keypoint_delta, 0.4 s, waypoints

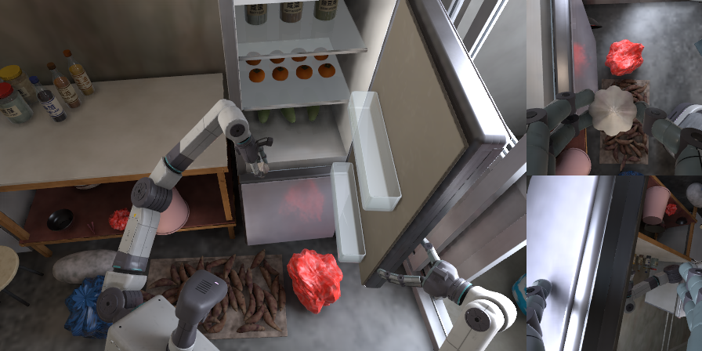R 370 873 359, -58 37 72, -69 24 -68, 126, tips 0 -75 145, 12 74 147, -12 74 147. L -10 932 699, 34 94 0, 1 0 -100, 36, tips 0 27 145, 12 -27 147, -12 -25 146. Camera 1167, 0 81 58, 100 0 0

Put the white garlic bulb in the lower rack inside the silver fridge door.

R479491502489502498500506489t500500500i500500500m500500500 L586513454505495504515496472t500491498i500511497m500505499
